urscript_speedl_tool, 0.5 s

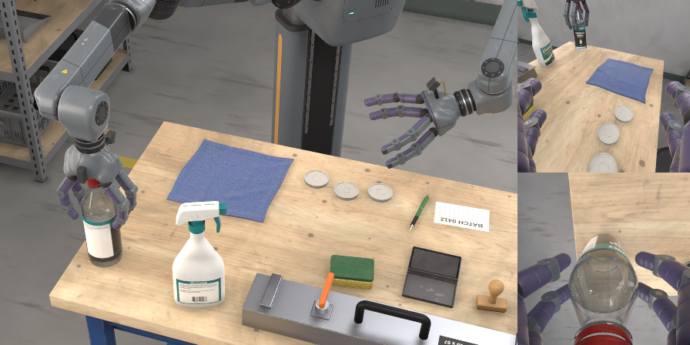R -312 1213 1295, 0 100 0, 96 0 -28, 79, tips 23 -49 175, 22 49 176, -22 49 176, -22 -48 176. L 304 1154 1511, -93 36 -10, -11 0 99, 151, tips 22 88 176, 22 -88 176, -22 -88 176, -22 88 176. Camera 2252, 1 65 76, 100 -2 0

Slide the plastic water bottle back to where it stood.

speedl(in_tool([-0.001, 0.000, -0.043, 0.00, 0.00, 0.00]), a=5) # right
rq_move(112) # right
set_thumb([0.000, 0.003, 0.000]) # right
set_index([0.000, -0.002, 0.000]) # right
set_middle([0.000, -0.002, 0.000]) # right
set_ring([0.000, 0.000, 0.000]) # right
speedl(in_tool([0.000, 0.000, 0.000, 0.00, 0.00, 0.00]), a=5) # left
rq_move(0) # left
set_thumb([0.000, 0.000, 0.000]) # left
set_index([0.000, 0.000, 0.000]) # left
set_middle([0.000, 0.000, 0.000]) # left
set_ring([0.000, 0.000, 0.000]) # left
